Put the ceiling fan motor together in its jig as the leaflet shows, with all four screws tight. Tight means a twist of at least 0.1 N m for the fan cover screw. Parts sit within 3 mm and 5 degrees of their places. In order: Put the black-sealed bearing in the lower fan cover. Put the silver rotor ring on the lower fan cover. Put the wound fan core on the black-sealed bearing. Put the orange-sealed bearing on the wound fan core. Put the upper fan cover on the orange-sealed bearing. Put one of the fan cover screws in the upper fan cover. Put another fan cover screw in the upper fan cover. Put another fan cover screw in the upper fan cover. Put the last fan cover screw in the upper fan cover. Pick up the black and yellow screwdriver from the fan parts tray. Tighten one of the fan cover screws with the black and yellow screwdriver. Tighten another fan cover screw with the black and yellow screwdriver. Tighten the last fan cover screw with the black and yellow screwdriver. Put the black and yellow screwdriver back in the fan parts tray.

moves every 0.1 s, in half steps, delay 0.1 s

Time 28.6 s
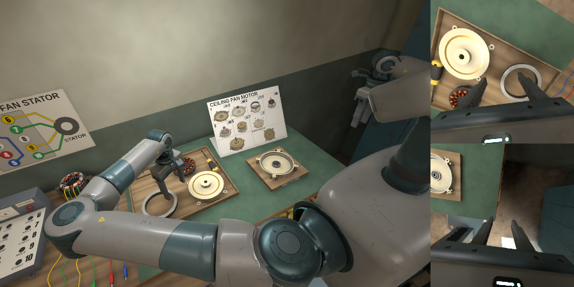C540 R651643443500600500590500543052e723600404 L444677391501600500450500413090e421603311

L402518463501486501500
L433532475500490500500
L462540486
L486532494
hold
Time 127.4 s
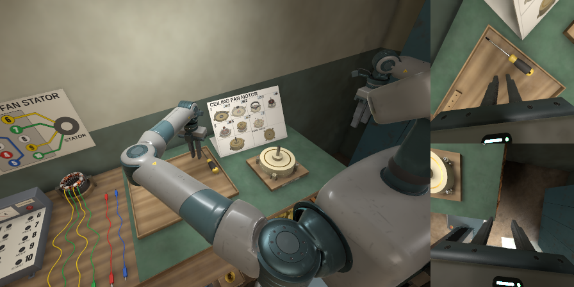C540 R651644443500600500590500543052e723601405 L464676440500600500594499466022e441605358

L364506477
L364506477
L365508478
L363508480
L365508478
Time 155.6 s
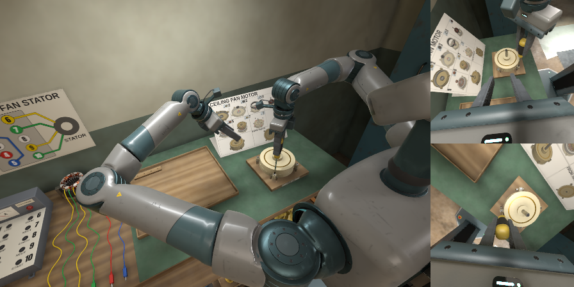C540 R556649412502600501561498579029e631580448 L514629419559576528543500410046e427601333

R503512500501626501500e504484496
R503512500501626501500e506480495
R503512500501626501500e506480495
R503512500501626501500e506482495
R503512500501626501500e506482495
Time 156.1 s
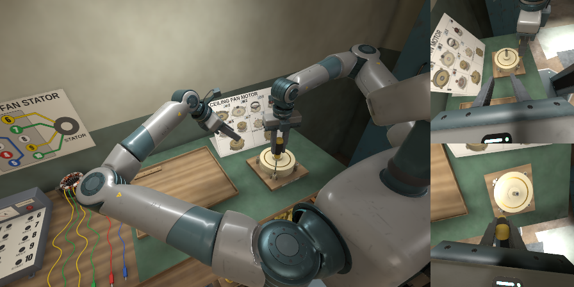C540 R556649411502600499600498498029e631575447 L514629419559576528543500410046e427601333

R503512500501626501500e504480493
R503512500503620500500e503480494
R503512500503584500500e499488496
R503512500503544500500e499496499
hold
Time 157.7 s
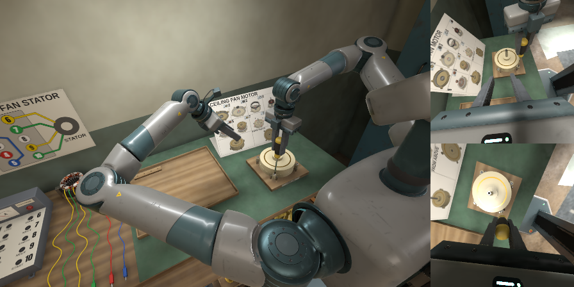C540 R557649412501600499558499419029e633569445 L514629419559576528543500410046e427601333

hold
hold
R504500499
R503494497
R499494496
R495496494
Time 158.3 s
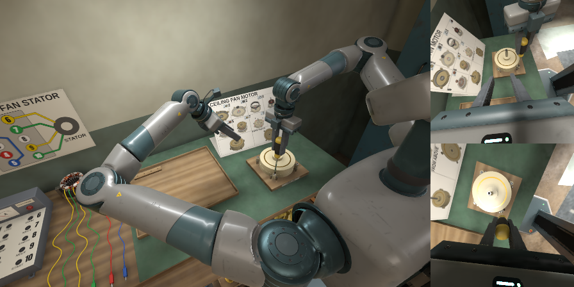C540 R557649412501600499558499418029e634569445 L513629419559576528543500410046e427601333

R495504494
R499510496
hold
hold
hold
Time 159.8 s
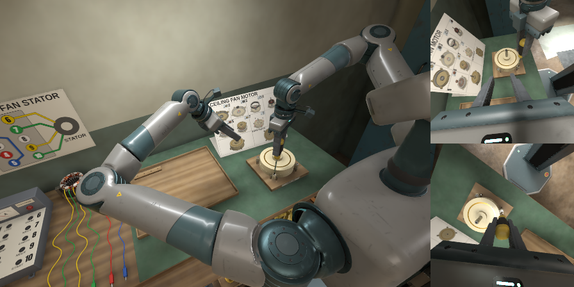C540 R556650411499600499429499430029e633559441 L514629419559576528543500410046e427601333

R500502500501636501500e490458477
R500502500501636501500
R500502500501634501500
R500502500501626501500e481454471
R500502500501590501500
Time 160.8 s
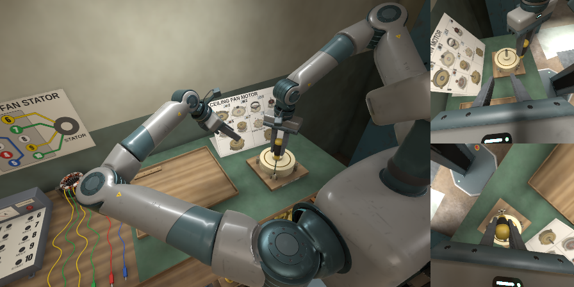C540 R556650411500600501419499558029e629544432 L514629419559576528543500410046e427601333

R500496500501490501500
R501490499501474501500
R501490499501436501500
R501492499501398501500
R503496497500372500500
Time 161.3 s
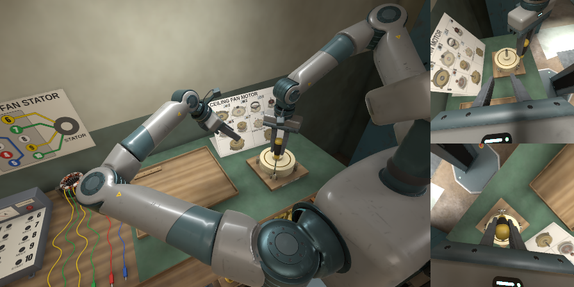C540 R556649411499600501411499546029e630545433 L513629419559576528543500410046e427601333

R503498497500364500500
R501498499500362500500e510550529
R501500499500362500500
R501498499500362500500
R503498497500362500500e505546523
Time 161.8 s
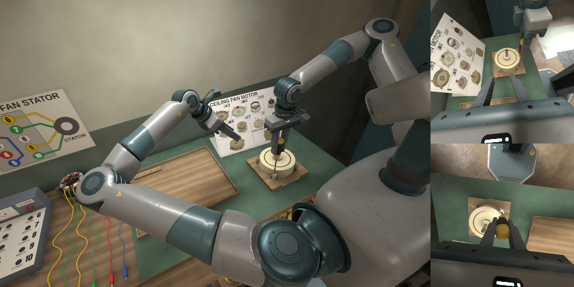C540 R556648411499600500413499451029e633556439 L514629419559576528543500410046e427601333

R504498499500362500500
R504500499500360500500
R501500499500360500500e497542517
R501500499500362500500
R501498499500362500500
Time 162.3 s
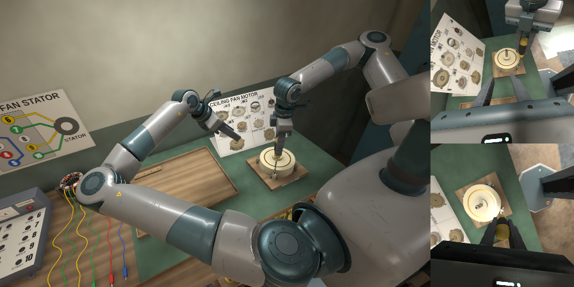C540 R556649411499600499498499400029e634565444 L514629419559576528543500410046e427601333

R501498499500362500500e495536513
R503498500500360500500
R503498500500360500500
R501498499500362500500e491536511
R501498499501362499500
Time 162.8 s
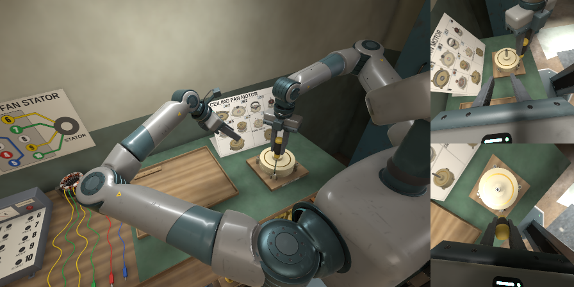C540 R556648411500600499586499448029e633573446 L514629419559576528543500410046e427601333

R501498499501362499500
R503500497501360499500e491534508
R501498499500360500500
R501500499500366500500e496530507
R501504499500398500500
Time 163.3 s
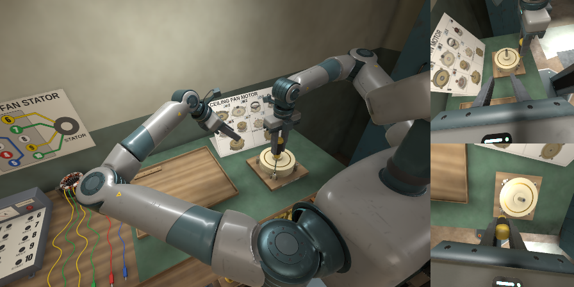C540 R556649411501600500588499548029e631580448 L514629419559576528543500410046e427601333

R501510499501442499500
R501510499500514500500
R501506499500576500500e500490497
R503504500500618500500
R504504499500634500500
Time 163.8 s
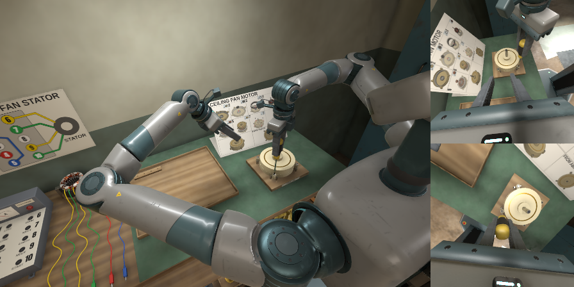C540 R556650411501600500571499570029e631582449 L514629419559576528543500410046e427601333

R504504499500638500500e504476493
R503504497500638500500
R503504497500638500500
R503504497500638500500e500474492
R503504497500638500500
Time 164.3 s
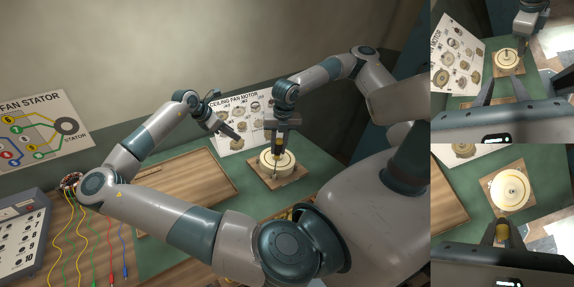C540 R556650411501600499598499478029e632576447 L514629419559576528543500410046e427601333

R501504499500636500500e503472492
R501504499500636500500
R501504499500636500500e502470490
R503504497500638500500
R503504497501638501500e502466487
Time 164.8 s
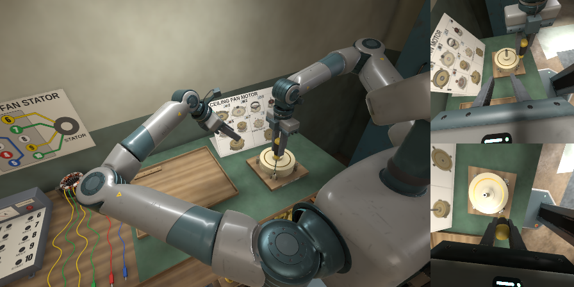C540 R556650411500600499533499406029e633570445 L514629419559576528543500410046e427601333

R503504497501638501500
R501504499501638501500e496464484
R501504499500638500500
R500504497500638500500
R501504499500638500500e491462481
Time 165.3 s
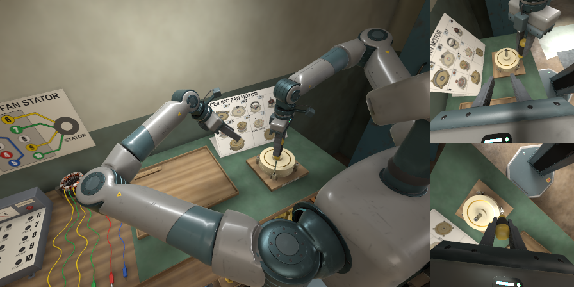C540 R556650411499600499437499422029e633562442 L514629419559576528543500410046e427601333

R501504499501636501500
R501504499501636501500
R500504500501638501500e485458475
R500504500500638500500
R500504500500630500500
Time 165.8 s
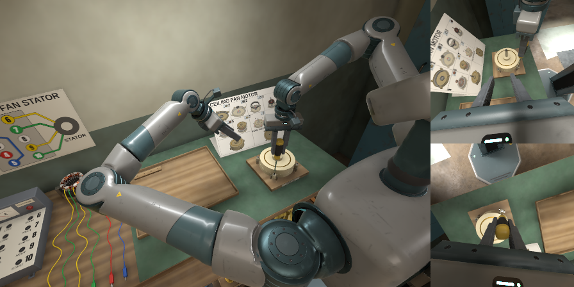C540 R556650411499600501401499512029e632553437 L514629419559576528543500410046e427601333

R500504500501592501500
R501504499501550501500
hold
hold
hold
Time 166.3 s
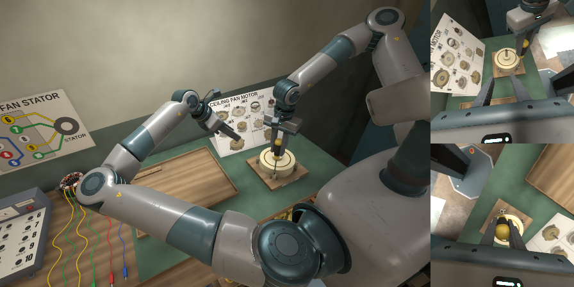C540 R556650411500600501426499567029e630547434 L514629419559576528543500410046e427601333

R501498501500492500500
R503492500500476500500
R503490500500438500500
R501492499501400501500e512532522
R503496497500372500500e510542526
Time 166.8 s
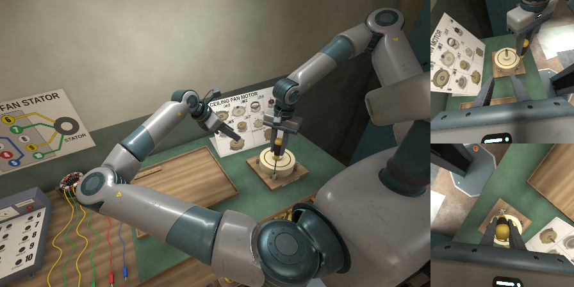C540 R556649411500600501417499556029e631548435 L513629419559576528543500410046e427601333

R501498499500364500500
R501498499500362500500
R501498499500362500500e508548526
R503500497500360500500
R503500497500360500500
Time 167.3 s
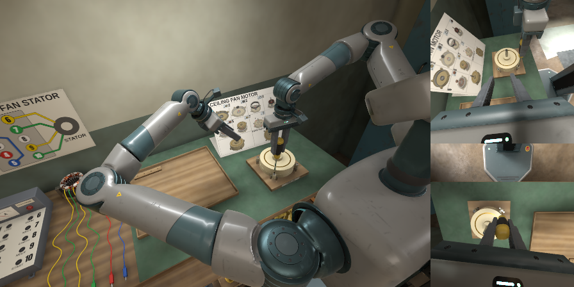C540 R556649411499600500408499461029e633557440 L514629419559576528543500410046e427601333

R503498497499362501500e505544520
R503498500499362501500
R503498500500362500500
R501500499500360500500e494540514
R501498499500360500500
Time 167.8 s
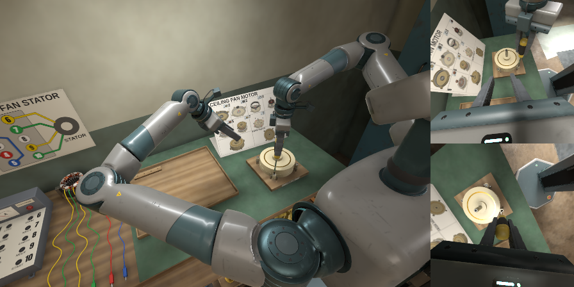C540 R556649411499600499487499401029e634566444 L514629419559576528543500410046e427601333

R501498499500362500500
R501498499500362500500e494536511
R501500499500362500500
R501498499500360500500
R501498499500360500500e493534510
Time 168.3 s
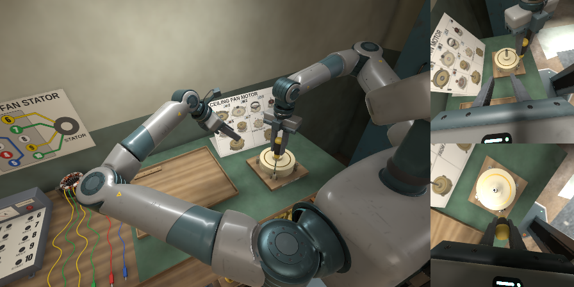C540 R556649411500600499579499439029e633574447 L514629419559576528543500410046e427601333

R503498500501360499500
R501498499501362499500
R501500499500362500500e493530507
R501500499500368500500
R501506499500398500500
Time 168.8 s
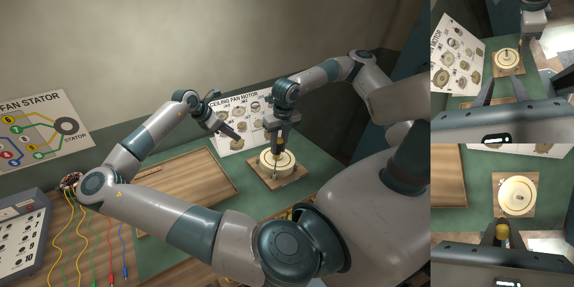C540 R556649412501600500593499538029e631581449 L514629419559576528543500410046e427601333

R503510497500442500500
R503510497500512500500
R501504499500574500500e504490499
R501504499500614500500
R501504499500630500500
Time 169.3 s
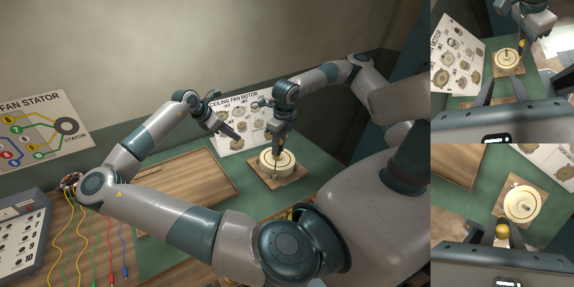C540 R556650411501600500578499562029e631583449 L514629419559576528543500410046e427601333

R503504497500634500500e506476495
R503504497500634500500
R503504497500634500500
R503504497500634500500e506478495
R501504499500634500500
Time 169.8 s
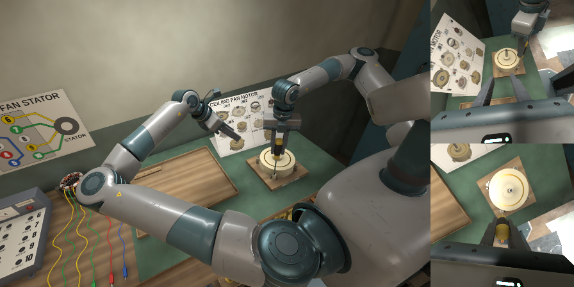C540 R556650411501600499596499471029e632577448 L514629419559576528543500410046e427601333

R501504499500634500500e507472493
R503504497500634500500
R503504497501634501500
R503504497501634501500e505472490
R501504499501634501500
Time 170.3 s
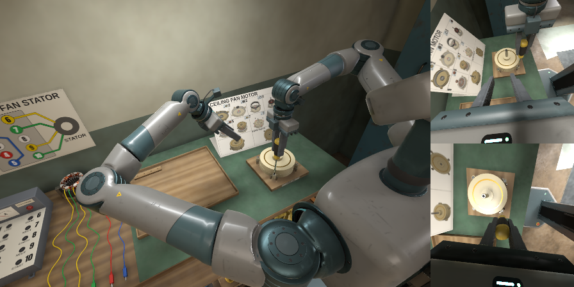C540 R556650411500600499529499404029e633571446 L514629419559576528543500410046e427601333

R501504499500634500500
R501504499500634500500e499468487
R501504499501636501500
R501504499501636501500
R501504499501634501500e493466484
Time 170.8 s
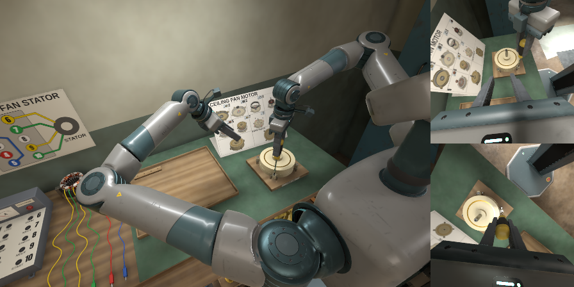C540 R556650411500600499436499423029e633564443 L514629419559576528543500410046e427601333

R500504500501634501500
R500504500501634501500
R500504500501634501500e488462481
R500504500501634501500
R500506500501628501500
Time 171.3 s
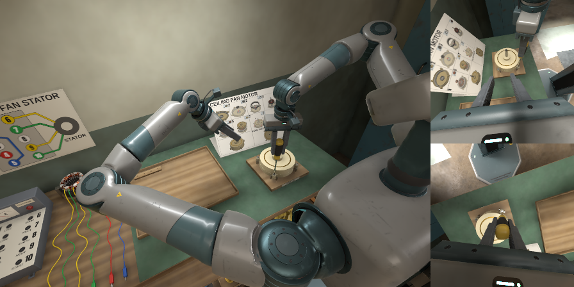C540 R556650411499600500401499512029e632556439 L514629419559576528543500410046e427601333

R501504501501590501500e489472483
R503504500501548501500
hold
hold
hold
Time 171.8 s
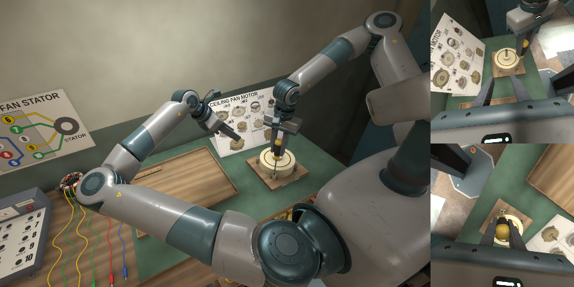C540 R556650411500600501424499565029e630550436 L514629419559576528543500410046e427601333

R501498501500492500500
R500492500500478500500
R500492500500438500500
R501492499501400501500
R503496497501374501500
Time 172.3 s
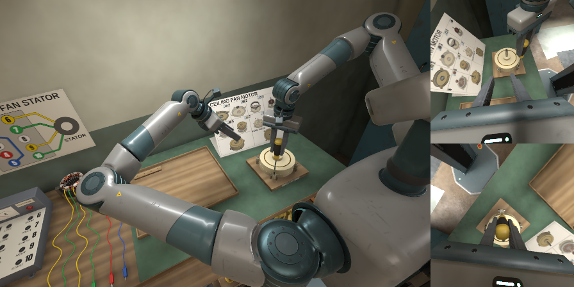C540 R555649411500600501412499547029e631551436 L513629419559576528543500410046e427601333

R504498499500364500500e510546526
R501498499500362500500
R501498499500362500500
R503500497500362500500e505544520
R504500499500362500500
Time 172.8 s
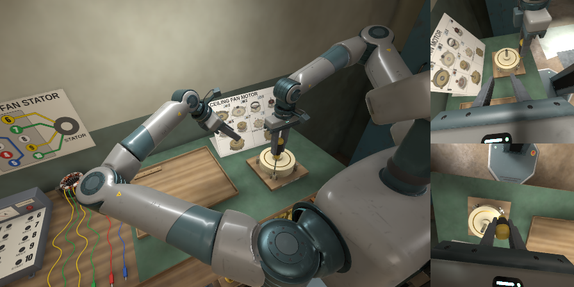C540 R556649411499600500413499450029e633560441 L514629419559576528543500410046e427601333

R503498497500360500500
R501498499500360500500e499544517
R501498499500360500500
R501500499500362500500e495536513
R503498500500362500500
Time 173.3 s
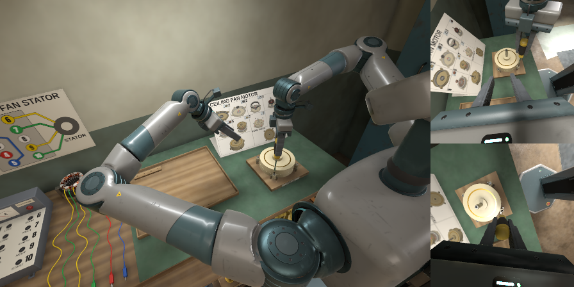C540 R556649411499600499500499400029e633569445 L514629419559576528543500410046e427601333

R503498500500362500500
R501498499499362499500e494536511
R501500499499360499500
R501498499500360500500e490530507
R501498499500360500500
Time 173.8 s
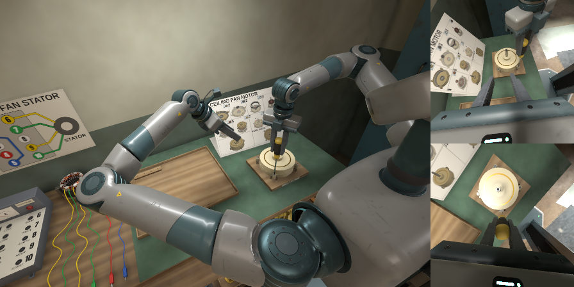C540 R556649411501600499586498450029e632576447 L514629419559576528543500410046e427601333

R501498499500362500500
R501500499500362500500e493530507
R501500499500362500500
R501500499500366500500
R503504497501398499500
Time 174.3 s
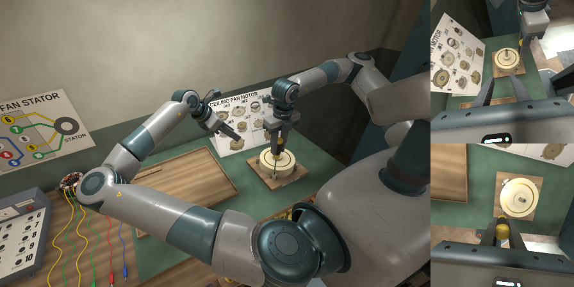C540 R556649412501600500587499549029e631582449 L514629419559576528543500410046e427601333

R501510499501442501500
R501508499501512501500e500502500
R503506500500574500500e503488497
R501506499501616499500
R501506499500630500500
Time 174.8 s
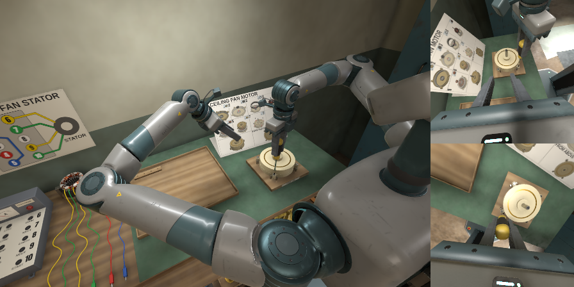C540 R556650411501600500582499557029e631585449 L514629419559576528543500410046e427601333

R503506497500634500500e504480496
R504506499501634501500
R504506499501634501500
R503506497500634500500e506478495
R501506499500634500500
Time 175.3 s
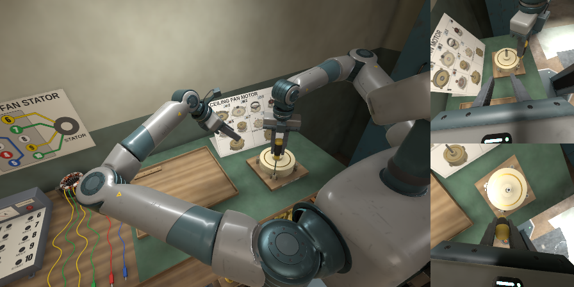C540 R556650411501600499593499464029e632580448 L514629419559576528543500410046e427601333

R501506499500634500500
R501506499500634500500e504476493
R503506497501636501500
R503506497501636501500
R503506497501634501500e506472492
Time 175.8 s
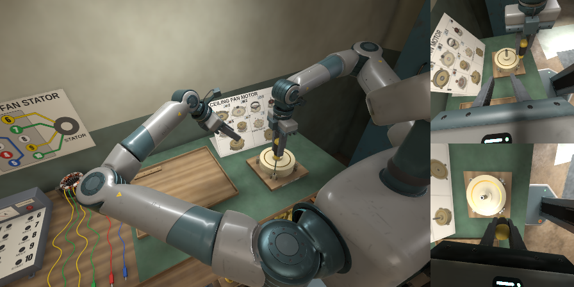C540 R556650411500600499520499402029e632573446 L514629419559576528543500410046e427601333

R501506499500634500500
R501506499500634500500
R501506499500634500500e498470489
R501506499501634501500
R501506499501634501500
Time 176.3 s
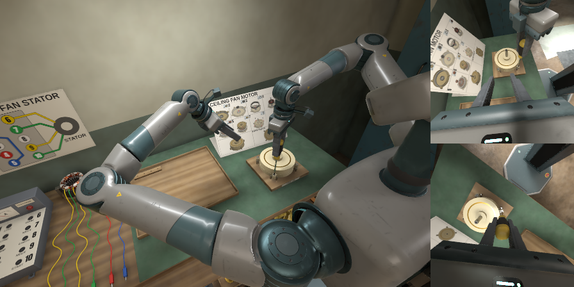C540 R556650411500600499430499429029e633567444 L514629419559576528543500410046e427601333

R501506499501634501500e495466486
R501506499501634501500
R500506500501636501500
R500506500501636501500e491464481
R500506500501628501500
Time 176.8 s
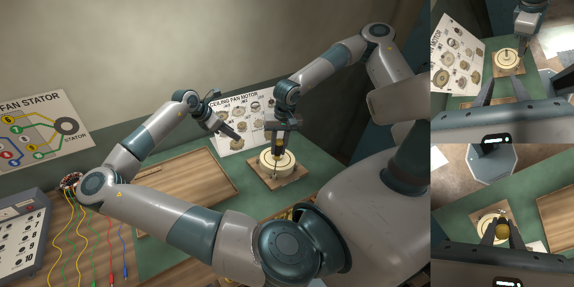C540 R556650411499600500402499520029e632558441 L514629419559576528543500410046e427601333

R500506500501590501500
R503506500501548501500
hold
hold
hold
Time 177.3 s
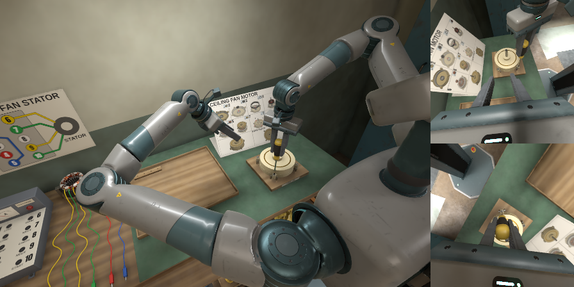C540 R556650411500600501423499564029e631553438 L514629419559576528543500410046e427601333

R500498500500492500500
R500494500500476500500
R500492500500438500500
R501492499501400501500e509528516
R503496497500374503500e511538520
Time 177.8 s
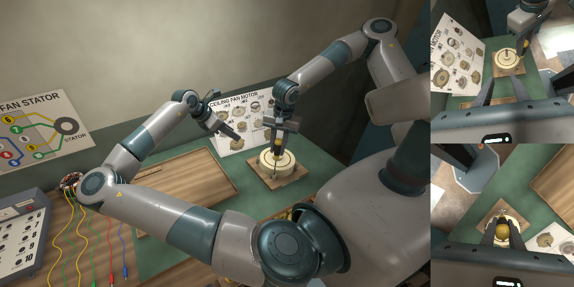C540 R555650411500600500411500546029e631554438 L513629419559576528543500410046e427601333

R504498499501364501500
R503500497500362500500
R503498500500362500500
R501498499500362500500e502542517
R501498499500362500500
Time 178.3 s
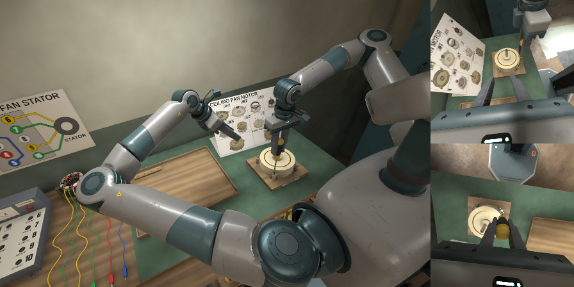C540 R556649411499600500414499449029e633563443 L514629419559576528543500410046e427601333

R503498497500360500500
R503498497500360500500e498540515
R501500499500360500500
R503500500500362500500
R503500500500362500500e495536510
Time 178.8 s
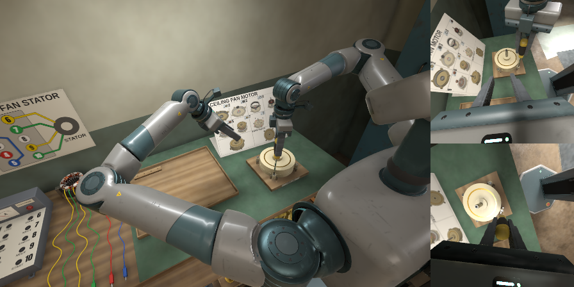C540 R556649411500600499501499400029e633571446 L514629419559576528543500410046e427601333

R501498499500362500500
R501498499500362500500
R503498497500360500500e491532508
R501498499500360500500
R501498499501360499500
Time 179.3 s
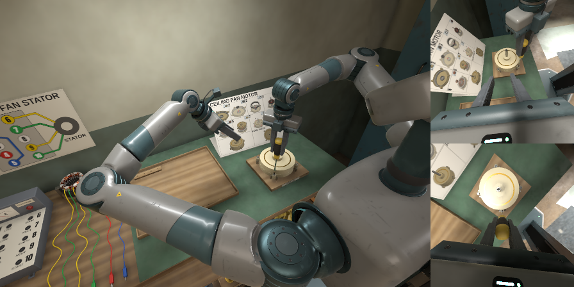C540 R556649411501600499587499451029e632578448 L514629419559576528543500410046e427601333

R501498499500362500500e488530505
R501500499501362499500
R501498499500362500500
R501500499500366500500e493526504
R501504499500398500500
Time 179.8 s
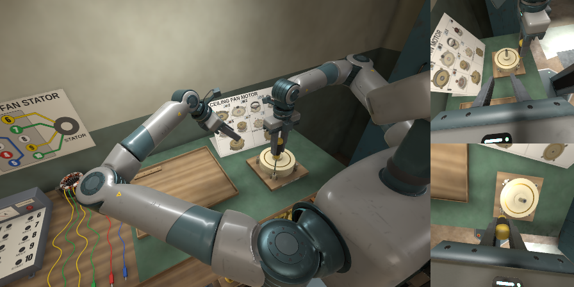C540 R556649411501600500587499550029e631584449 L514629419559576528543500410046e427601333

R501510499501442499500
R503510497500514500500
R501506499501576499500
R503506500500618500500
R503506500500634500500e504480496
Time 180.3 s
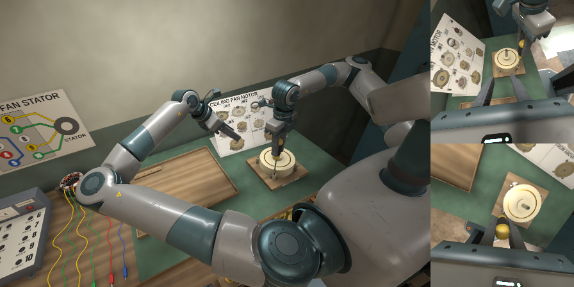C540 R556650411501600500582499557029e630586450 L514629419559576528543500410046e427601333

R504506499501636501500
R504506499501638501500
R503506497500638500500e506478495
R501506499500630500500
R501506499500592500500
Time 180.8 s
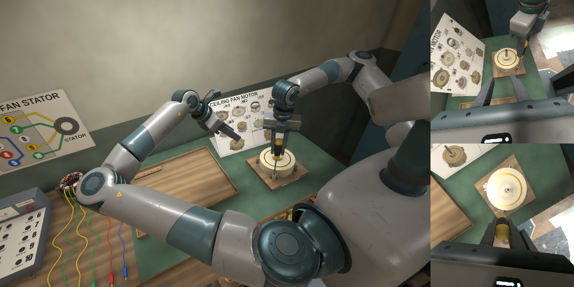C540 R556650411501600499592499462029e631581449 L514629419559576528543500410046e427601333

R501506499500550500500
hold
hold
hold
R503506497501544501500
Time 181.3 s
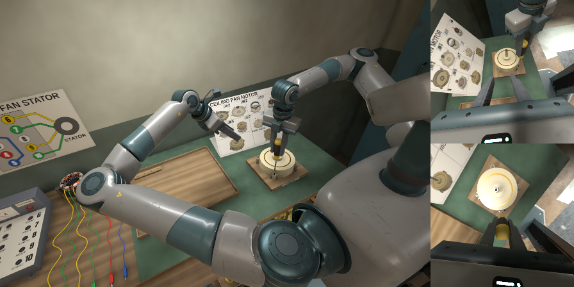C540 R556650411501600499577498436029e632579448 L514629419559576528543500410046e427601333

R503506497501586501500
R501506499501618501500e507480496
R501506499499626501500
R501506499499628501500
R501506499501628501500e504476493
